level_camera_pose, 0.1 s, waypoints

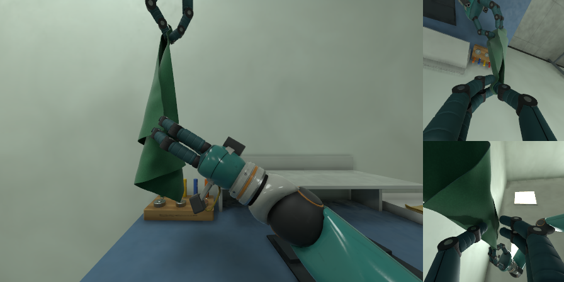R -78 -19 260, -81 -50 29, -25 -15 -96, 20, tips 0 -19 145, 12 18 147, -12 18 146. L -89 -232 303, -15 91 38, -95 -2 -31, 0, tips 0 5 145, 12 -5 148, -12 -4 147. Base. Head 0 0. Camera 1109, 0 0 100, 100 0 0
R481495315419450529475485404020t500500500i500500500m500500500 L478442326485591538405498469000t500500500i500500500m500500500 B500500500 E500500

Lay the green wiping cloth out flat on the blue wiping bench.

R478494316419450530475485404020 Lt500484491i500515493m500513493 E500504
